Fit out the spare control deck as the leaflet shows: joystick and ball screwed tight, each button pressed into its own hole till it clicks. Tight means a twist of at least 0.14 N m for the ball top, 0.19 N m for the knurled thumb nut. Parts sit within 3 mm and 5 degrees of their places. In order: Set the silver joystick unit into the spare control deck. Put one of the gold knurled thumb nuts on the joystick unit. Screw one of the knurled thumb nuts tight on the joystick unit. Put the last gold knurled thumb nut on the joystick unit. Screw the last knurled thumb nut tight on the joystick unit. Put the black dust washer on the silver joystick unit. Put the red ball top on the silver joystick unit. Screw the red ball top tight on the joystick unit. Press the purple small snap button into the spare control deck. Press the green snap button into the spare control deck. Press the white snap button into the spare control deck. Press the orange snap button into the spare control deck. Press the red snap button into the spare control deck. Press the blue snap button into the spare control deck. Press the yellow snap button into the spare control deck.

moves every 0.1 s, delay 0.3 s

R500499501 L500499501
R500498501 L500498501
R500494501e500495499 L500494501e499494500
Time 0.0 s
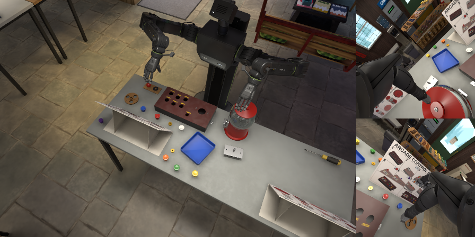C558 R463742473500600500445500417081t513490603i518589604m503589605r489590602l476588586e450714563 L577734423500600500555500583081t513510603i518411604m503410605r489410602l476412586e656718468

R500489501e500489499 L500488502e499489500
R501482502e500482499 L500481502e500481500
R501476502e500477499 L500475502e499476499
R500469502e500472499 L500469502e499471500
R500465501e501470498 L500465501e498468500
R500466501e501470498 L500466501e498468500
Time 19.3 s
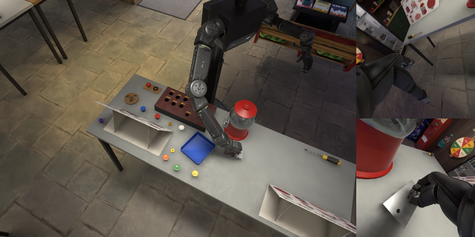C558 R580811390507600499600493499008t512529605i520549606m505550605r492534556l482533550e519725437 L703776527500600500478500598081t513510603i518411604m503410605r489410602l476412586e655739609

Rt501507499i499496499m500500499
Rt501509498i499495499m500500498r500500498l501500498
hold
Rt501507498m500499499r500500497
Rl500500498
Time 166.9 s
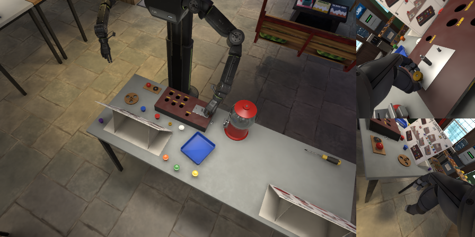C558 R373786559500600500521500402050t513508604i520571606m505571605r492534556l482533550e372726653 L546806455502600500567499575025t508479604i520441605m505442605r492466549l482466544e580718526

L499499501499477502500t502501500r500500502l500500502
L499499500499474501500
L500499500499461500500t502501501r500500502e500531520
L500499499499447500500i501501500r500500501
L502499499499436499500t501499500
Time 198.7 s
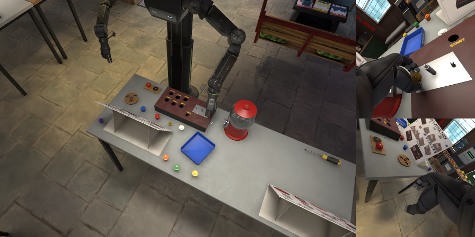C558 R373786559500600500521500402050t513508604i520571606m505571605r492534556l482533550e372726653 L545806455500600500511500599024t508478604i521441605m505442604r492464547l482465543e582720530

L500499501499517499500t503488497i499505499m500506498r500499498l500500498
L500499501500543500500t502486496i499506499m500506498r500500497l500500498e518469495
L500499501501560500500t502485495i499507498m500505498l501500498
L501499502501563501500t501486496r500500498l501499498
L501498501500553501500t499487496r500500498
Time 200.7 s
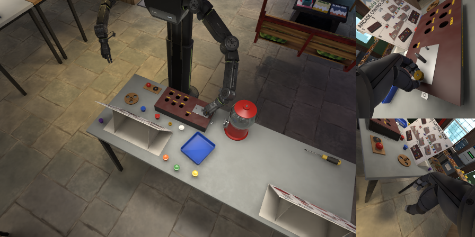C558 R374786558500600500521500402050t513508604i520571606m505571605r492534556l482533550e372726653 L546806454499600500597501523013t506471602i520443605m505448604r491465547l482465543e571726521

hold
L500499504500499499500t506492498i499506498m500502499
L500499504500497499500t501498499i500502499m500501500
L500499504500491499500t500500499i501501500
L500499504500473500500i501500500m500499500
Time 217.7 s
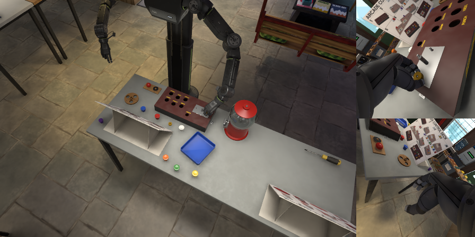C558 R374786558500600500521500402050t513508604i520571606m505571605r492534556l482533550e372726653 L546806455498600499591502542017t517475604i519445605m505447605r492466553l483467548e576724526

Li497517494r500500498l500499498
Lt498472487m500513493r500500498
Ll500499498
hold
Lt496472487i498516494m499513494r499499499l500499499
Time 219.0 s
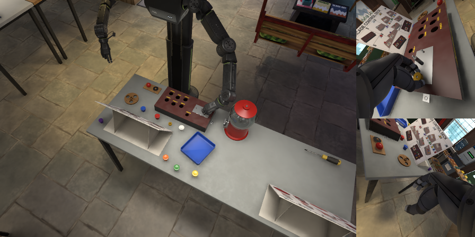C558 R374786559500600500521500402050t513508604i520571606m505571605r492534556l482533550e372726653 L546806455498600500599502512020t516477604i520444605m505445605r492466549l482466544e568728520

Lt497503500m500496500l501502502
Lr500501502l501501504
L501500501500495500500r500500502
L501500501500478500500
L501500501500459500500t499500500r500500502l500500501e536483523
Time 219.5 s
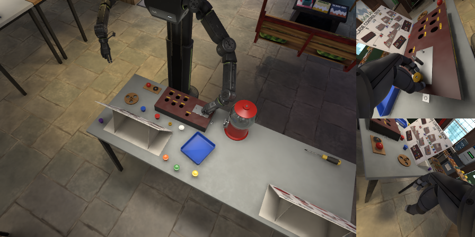C558 R374786559500600500521500402050t513508604i520571606m505571605r492534556l482533550e372726653 L546805455498600500599502513031t515482604i520439605m506439605r492467551l482467545e568728520

L500499501500445500500l500500501
L500498502499441500500t499499500i500501500m500501500r500499502l500500501
L498497503499455502500t500496500i500505500m500505500
L498498503498476503500
L497498502498493503500t500496500i500505500m500505500
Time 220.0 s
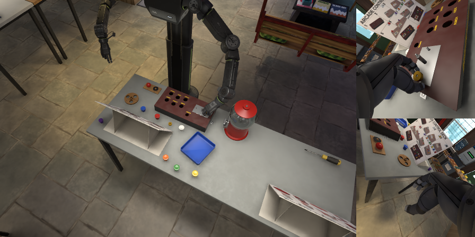C558 R373786559500600500521500402050t513508604i520571606m505571605r492534556l482533550e372726653 L546806455500600500590500543031t513482604i520439605m506438605r492467554l482467549e576724525

L499499501499503501500t500496500i501500500m500505500
L500499501500512500500i500499500m500505500
L500499501500520500500t500499500i500501500m500501500
L500499502500526500500t501489497i499507498m499505497r500500499l500500499
L500499502500529501500t502478492i498513496m499511495r500500497l500500498
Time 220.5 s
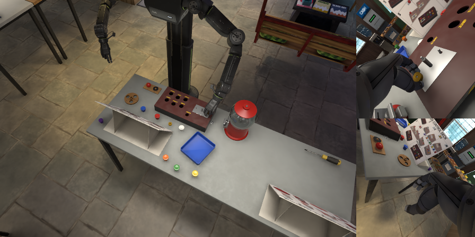C558 R373786559500600500521500402050t513508604i520571606m505571605r492534556l482533550e372726653 L545806455499600499569502572021t513478604i520444605m506444605r492466555l482467550e581718528

L500499502500530501500t503470487i498516495m499515493
L500499502500530501500t501477491i498513496m500512495l501500498
L500499502500530500500t498481493i499511497m501509496r500500498l501499498
L500499502500530500500t497482493m501510496r500500498
L500499501500523500500t496480492i499511496r500500498l500500498
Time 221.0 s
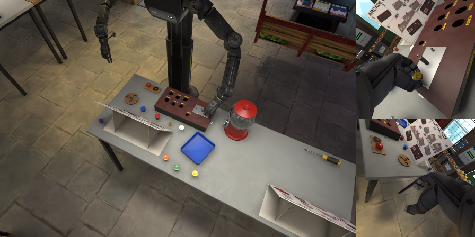C558 R374786558500600500521500402050t513508604i520571606m505571605r492534556l482533550e372726653 L546806455499600499588502547017t515475604i520445605m504446605r492466553l482467548e577724526

L499499502500515500500t496477491i498513496m500512495r500500498l500500498
Lt497474489i498514495m500513494r500500498
Lt497473488i498515495m500513494r499500498l500499498
Lr499499498
Lt496473488
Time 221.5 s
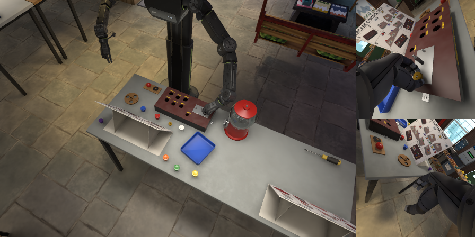C558 R373786558500600500521500402050t513508604i520571606m505571605r492534556l482533550e372726653 L546806455498600500599502515016t516475604i520446605m505446605r492466550l483467545e568728521

Lt498477490i497512496m500511495
Lt498490497i499505499m500505498
Lt500501500i500499500m500499500r500501501
Lt500501500
Lt500501500i500498500m500498500
Lt500501500i500498500m500498500
Lt500503500i500497500m500497500
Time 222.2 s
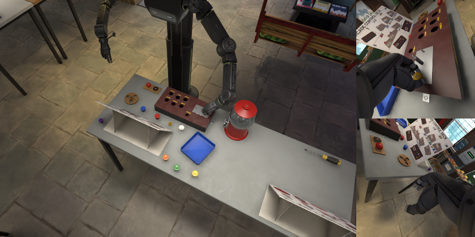C558 R374786558500600500521500402050t513508604i520571606m505571605r492534556l482533550e372726653 L546806455498600500599502512018t517476604i521445605m504446605r491466548l482466543e568728520

hold
Lt499502500i500498500r500500501l500500501
Lt498501500r500500502l500501503
Lt496499500i499501500m501501500r500500507l500501507
L500499501500498500500t497497500i499502500r500500506l500501505
L501499501500494500500t499494499i499503499m500503499r500500502l500500501
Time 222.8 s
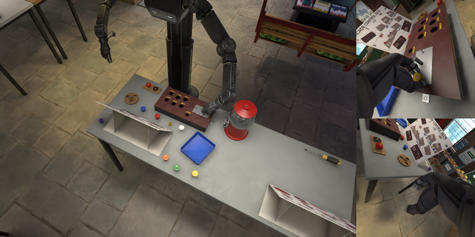C558 R373786559500600500521500402050t513508604i520571606m505571605r492534556l482533550e372726653 L546806455498600500599502512026t516480604i521441605m505441605r492466549l482466544e568728520

L501499500500478500500t500496499m500502499r500499500l501500500e521491513
L500499500500460500500t500501500i500499500m500499500l500500501
L500499501500448500500t499504501i500497501m500498501r500500501
L500498502500445500500i500497501m500497501l500500501
L499498502499448500500
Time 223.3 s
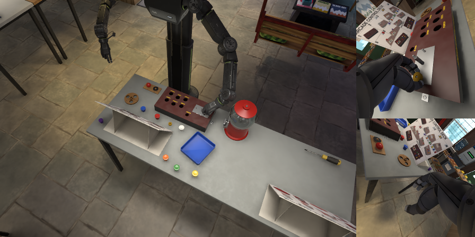C558 R373786559500600500521500402050t513508604i520571606m505571605r492534556l482533550e372726653 L546806455499600500597501524021t513477604i520444604m505443604r492466554l482467549e570728522

L498498502499456501500t500501500e513465495
L498498502498465502500
L498499503499472503500
L498499503499475503500
L498498502499476502500
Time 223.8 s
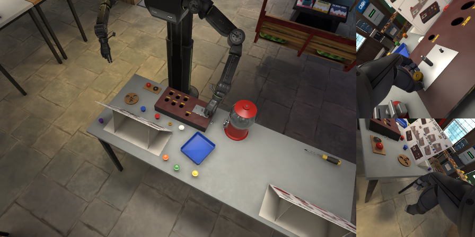C558 R373786559500600500521500402050t513508604i520571606m505571605r492534556l482533550e372726653 L546806455502600500562499579028t512481605i520441605m505440605r492466555l482467550e581717526

L500499501499472501500
L501499500499460500500
L501499499499447500500
L502498498498436499500
L503498498498435499500t500496500i500504500
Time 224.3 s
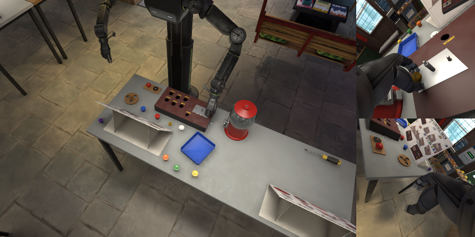C558 R374786559500600500521500402050t513508604i520571606m505571605r492534556l482533550e372726653 L545806456499600500531500595028t512481605i520440606m505440605r492466555l482467550e583715527

L502498500498454499500t500496499i500503499m500502499
L501498501499480499500t501490498i500505499m500505499r500500499l500500499
L501499502499514499500t500501500i500503500m500503500r500500501l501500500
L501499501500541499500i500499501m500504501
L500500501500559500500m500504500r500500501l500500501
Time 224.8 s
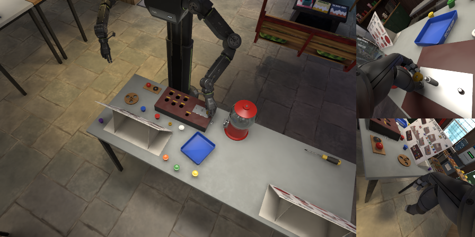C558 R373786559500600500521500402050t513508604i520571606m505571605r492534556l482533550e372726653 L545806455500600499462501592023t512478604i520443605m505441605r492466555l482467550e578729532

L500500502500564501500t500498500i500502500m500501500
L501498501500554501500t501492498i500505498m500503498r500500498l500500499
L502498501499541501500t501487497i499508498m500505498l500500498
L502498500498530501500t501487496i499508498m500507497r500500497l501500498
L503497500498524501500m500507498l501500498
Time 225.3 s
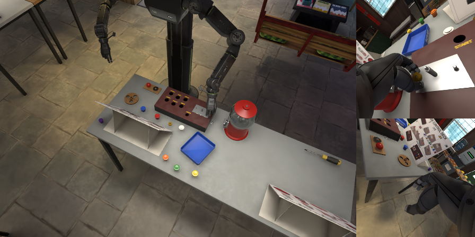C558 R374786559500600500521500402050t513508604i520571606m505571605r492534556l482533550e372726653 L545806455500600500517500599021t513478604i520444606m505443606r492466556l482467550e582721531

L504497499499522500500t500489497i499505499r500500498l501500498
L503497499499521500500t499488497m500507498r500500498l500500498
L502498499499530500500t497489497i499506498r500500498l500500498e496521507
L501498499499542501500i499507498r500500498l500500498
L501498500499554501500t494489497r500500498
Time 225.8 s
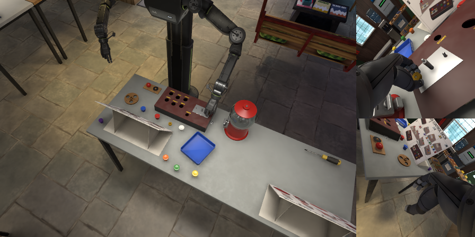C558 R373786559500600500521500402050t513508604i520571606m505571605r492534556l482533550e372726653 L545806455500600499554501584017t516474604i520446605m505444605r492466552l483467547e582713525

L501498501499563502500
L501498501500558502500t490489496r500499498l500499498
L499498503500541502500
Lt496488496i499511497m501504499
hold
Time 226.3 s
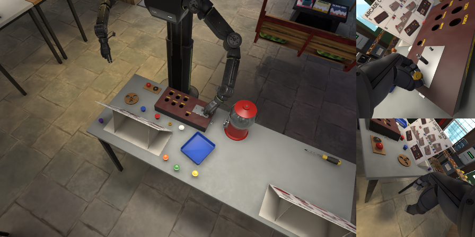C558 R374786559500600500521500402050t513508604i520571606m505571605r492534556l482533550e372726653 L546806455500600499592500539018t517475604i520444606m504446605r492467550l482467545e577723525

Li499509497r500499499l500499499
hold
hold
L500498502500498500500t499493498i499504499m500502499
L500498502500493500500t500499500i500501500m500501500
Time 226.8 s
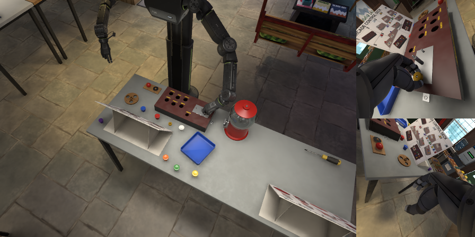C558 R374786558500600500521500402050t513508604i520571606m505571605r492534556l482533550e372726653 L546806455498600499599502513018t512476604i520445605m505445605r492465548l482465543e569727520

L500499502500475500500t500501500i500499500m500499500r500501501
L500499502500458500500t500501500i500498500m500498500e534482521
L500499502500448500500t500502500i500497500m500497500
L500499502500447501500t500502500i500497500m500497500
L500499502500450501500t500502500i500497500
L499499502499458501500m500498500l500501501
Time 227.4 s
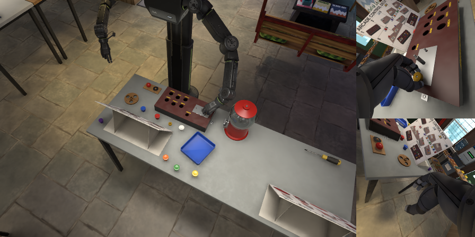C558 R373786559500600500521500402050t513508604i520571606m505571605r492534556l482533550e372726653 L546806455499600499595501532021t512478604i520444605m505444606r492466548l482465543e573725524

L498498503499467502500t500501500i500499500r500500502
L497498503499473502500
L497498502499476503500l500500501
L499499501499477502500t500501500r500500503l500500501
L500499500499475501500l501501504
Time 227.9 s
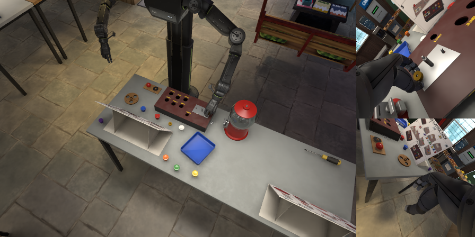C558 R373786559500600500521500402050t513508604i520571606m505571605r492534556l482533550e372726653 L546806455501600499558500581027t512480604i520440605m505441605r492466549l482466543e581714525

L500499500499464500500r499500503e501529520
L500499500499450499500
L503499499498437499500r500500502
L505498499498433499500t500498500i499503500m500502500r500500502l500500503
L504498500498449499500i499502500m500501500
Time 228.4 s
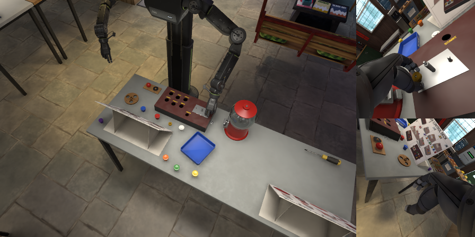C558 R374786559500600500521500402050t513508604i520571606m505571605r492534556l482533550e372726653 L545806456499600500529500596028t512481604i520440605m505440605r492466553l482467547e583716528

L502498501499474499500t501492499i499504499m500504499r500500499l500500501
L501499502499508499500t501488497i500506498m500506498r500500497l500500498
L500500501500537500500t501486496i500507498m500507497l501500498
L500500501500556500500m500505498r500500498l501500498
L500499501501565500500t501488497i499506499r500500498l501500498
